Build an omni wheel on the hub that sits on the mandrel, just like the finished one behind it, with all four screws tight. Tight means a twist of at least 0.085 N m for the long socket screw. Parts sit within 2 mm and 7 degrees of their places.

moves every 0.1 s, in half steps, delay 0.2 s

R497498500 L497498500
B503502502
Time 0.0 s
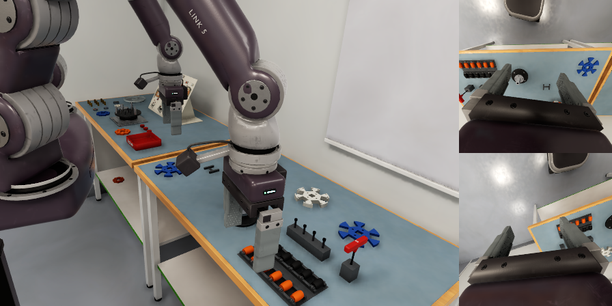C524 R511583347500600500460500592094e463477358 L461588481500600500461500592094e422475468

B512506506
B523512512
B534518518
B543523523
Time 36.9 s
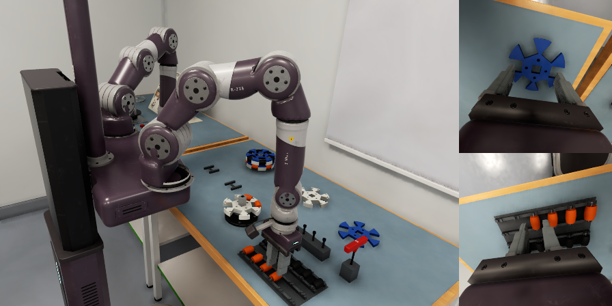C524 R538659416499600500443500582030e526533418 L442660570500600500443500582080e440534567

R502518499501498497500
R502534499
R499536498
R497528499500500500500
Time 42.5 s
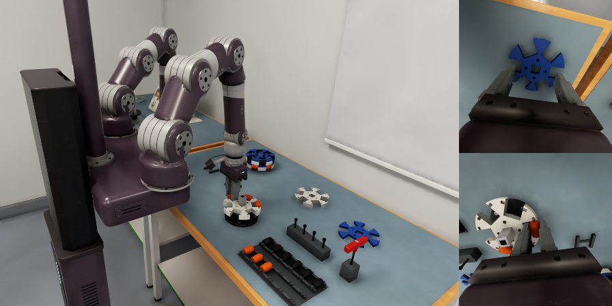C524 R509656499500600500441500581020e498532481 L442660570500600500443500582080e440534567

R499510498
R499504498500500500510
R501500497500500500503
R501494497
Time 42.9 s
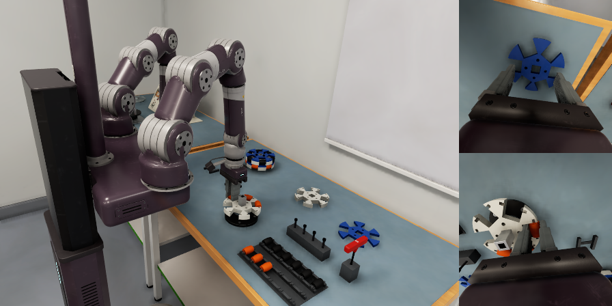C524 R509658499500600500441500581029e499534482 L442660570500600500443500582080e440534567

R500474496
R500450496
R503438489
R506438474
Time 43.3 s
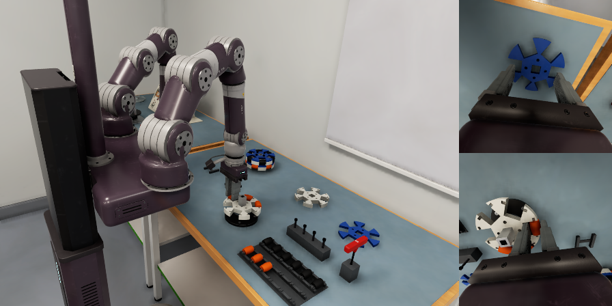C524 R510653498500600500441500581023e498529480 L442660570500600500443500582080e440534567

R516440443
R528446412500500500507
R533462392
R535478383
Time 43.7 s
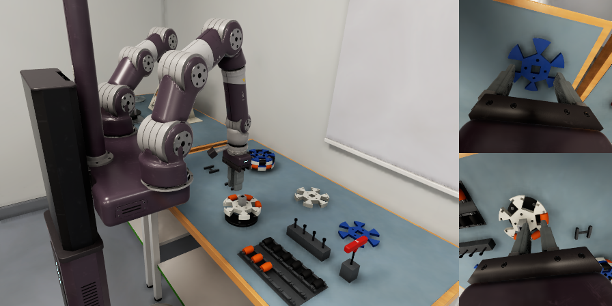C524 R513640488500600501441500581029e497518467 L442660570500600500443500582080e440534567

R535490383498500501500
R535498383
R536504381
R536508381
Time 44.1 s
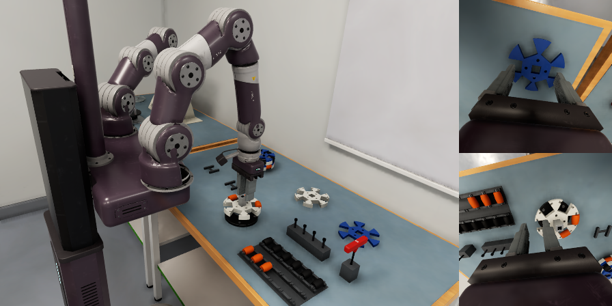C524 R521638464500600501441499581030e503514452 L442660570500600500443500582080e440534567

R534518382497502499500
R531528385
R531544393
R530558403
